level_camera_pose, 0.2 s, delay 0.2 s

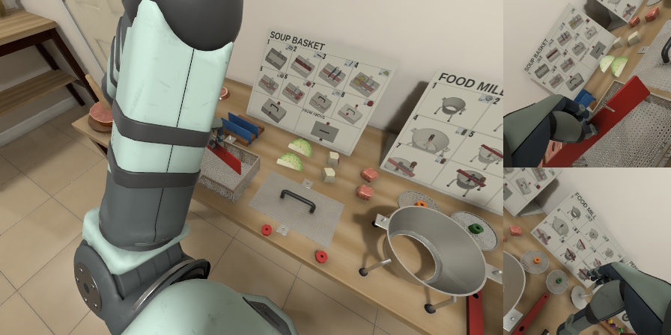R 501 288 105, 0 100 0, 61 0 79, 81, tips 13 -10 103, 18 89 104, 3 89 105, -11 90 102. L -101 425 407, 0 100 0, -63 0 -78, 0, tips 12 -35 105, 21 -45 106, 5 -47 105, -8 -36 47. Base. Head 38 52. Camera 546, 0 79 61, 100 0 0
R625572276500600500561500579081t500500500i500500500m500500500r500500500 L475606352500600500437500422000t500500500i500500500m500500500r500500500 B500500500 E500500

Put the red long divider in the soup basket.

L475606352500600500448500415000t501488495i498507497m500506497
